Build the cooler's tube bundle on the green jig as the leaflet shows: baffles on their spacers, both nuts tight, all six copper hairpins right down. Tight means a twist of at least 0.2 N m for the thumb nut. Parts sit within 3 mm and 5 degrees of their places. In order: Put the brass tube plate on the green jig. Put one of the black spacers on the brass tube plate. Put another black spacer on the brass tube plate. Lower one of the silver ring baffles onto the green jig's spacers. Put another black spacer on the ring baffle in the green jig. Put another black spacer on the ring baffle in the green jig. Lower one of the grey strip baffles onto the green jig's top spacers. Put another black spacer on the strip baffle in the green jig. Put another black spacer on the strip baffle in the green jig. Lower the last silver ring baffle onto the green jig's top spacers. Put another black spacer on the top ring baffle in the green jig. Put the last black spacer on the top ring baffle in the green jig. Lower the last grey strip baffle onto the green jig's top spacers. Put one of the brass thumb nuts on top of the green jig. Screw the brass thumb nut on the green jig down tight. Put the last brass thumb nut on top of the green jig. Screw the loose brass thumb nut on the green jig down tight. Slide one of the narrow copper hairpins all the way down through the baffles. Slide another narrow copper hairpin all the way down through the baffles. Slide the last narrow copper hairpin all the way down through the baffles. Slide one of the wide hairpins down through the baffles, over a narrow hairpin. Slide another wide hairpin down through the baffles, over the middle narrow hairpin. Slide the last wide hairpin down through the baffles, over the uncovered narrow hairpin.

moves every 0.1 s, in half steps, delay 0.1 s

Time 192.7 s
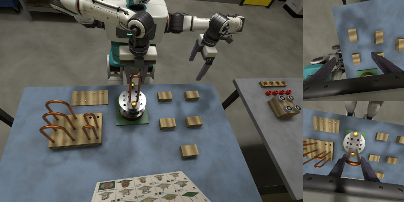C557 R501641362500600500599500514051e436583399 L579654403500600500514500401127e627613453

hold
R500502500
R500510502
R500522502
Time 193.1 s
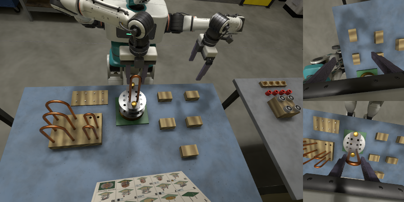C557 R501642363500600500599500514051e435583399 L579654403500600500514500401127e628613453

R500530500
R500538500
R500554500e493510491
R500570500e495514490
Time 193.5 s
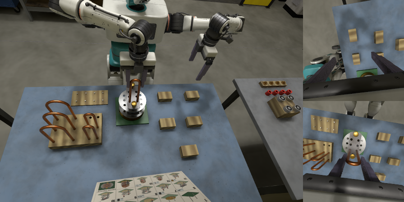C557 R501651363500600500599500514051e434585397 L579654403500600500514500401127e628613453

R500578500
R500580500
R500576502
R500570502e501520486
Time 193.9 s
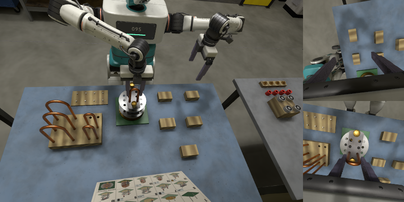C557 R501669363500600500599500514051e433591393 L579654403500600500514500401127e628613453

R500554500
R500540500
R500530500
R500526500500498500511
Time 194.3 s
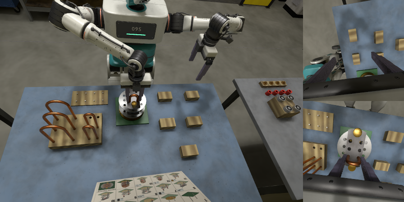C557 R501679363500600500599500514051e433594391 L579654403500600500514500401127e628613453

R500516502
hold
R500502500
hold
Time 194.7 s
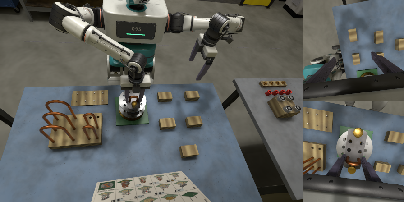C557 R501681363500600500599500515062e433595390 L579654403500600500514500401127e628613453

hold
hold
hold
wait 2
R500474500
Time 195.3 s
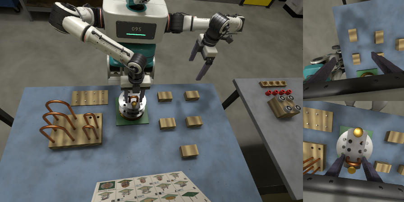C557 R501681363500600500599500515062e433595390 L579654403500600500514500401127e628613453

R498450500
R490438495e493474516
R477442486
R448456470500502500500
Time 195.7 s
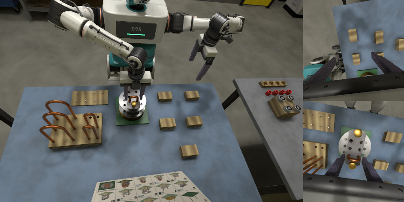C557 R499670362500600500599500515062e431591393 L579654403500600500514500401127e628613453

R421472456
R406484447e439506506
R402494445e443508506
R402500445e448514504
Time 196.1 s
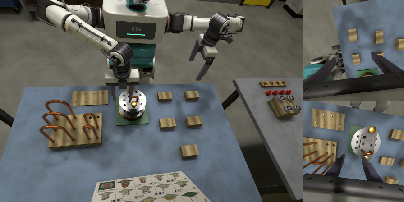C557 R482665352500600500599500514062e418592394 L579654403500600500514500401127e628613453

R402506447e452518504
R404508447
R411508449
R429510461500502502500
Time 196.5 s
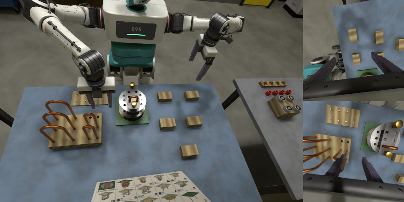C557 R461666340501600500599499514062e408597395 L579654403500600500514500401127e627613453

R448508472
R473504486
hold
hold
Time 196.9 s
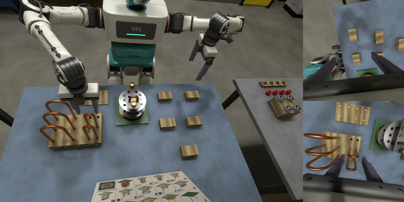C557 R451667336500600500599500514062e405599395 L579654403500600500514500401127e627613453

hold
hold
R500520498e500502498
R500542498500498500500e496510496
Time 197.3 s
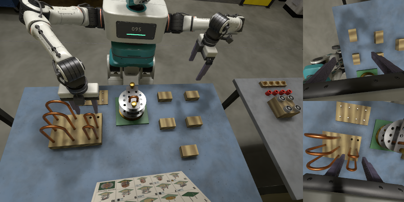C557 R451667335500600500599500514062e406599395 L579654403500600500514500401127e627613453

R500556498e494518494
R500556500e494520494
R500546500e494516496
R500534500
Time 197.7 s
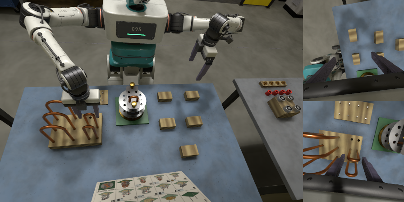C557 R451679335500600500599500515062e405603393 L579654403500600500514500401127e628613453

R500520500
hold
hold
R500500500500500500478
hold
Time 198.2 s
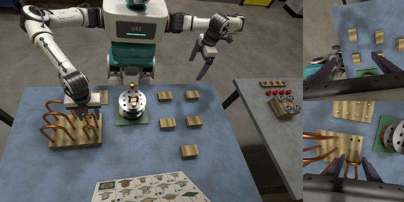C557 R451683335500600500599500514062e405604393 L579654403500600500514500401127e628613453

hold
hold
hold
hold
R500470500
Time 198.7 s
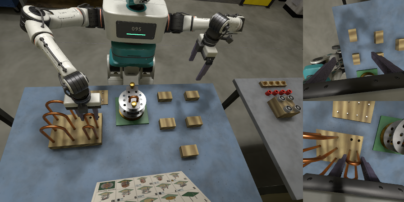C557 R451683335500600500599500514051e405604393 L579654403500600500514500401127e628613453

R502438500
R508416505
R517408513e515460515
R536402525e523452518
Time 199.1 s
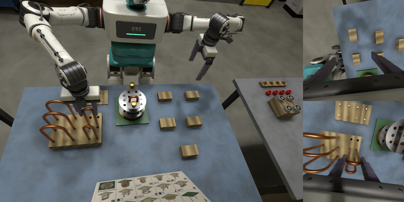C557 R453666337500600500599500514051e406598395 L579654403500600500514500401127e628613453

R555400538e531452518
R565404547e537454517
R570408551500500500500e541456517
R574414554e545458517
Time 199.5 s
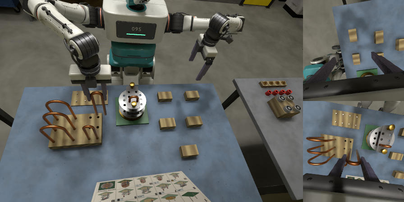C557 R467645346499600500599501514051e414587399 L579654403500600500514500401127e628613453

R578420556e551460518
R582426560e557462520
R586434562e561466520
R588452563e559474518
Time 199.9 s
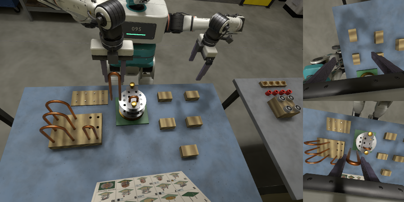C557 R484629359499600500599501514051e426579403 L579654403500600500514500401127e627613453

R586476560e553480516
R565522547e530494506
R542560531e506506494
R519574513e493514487
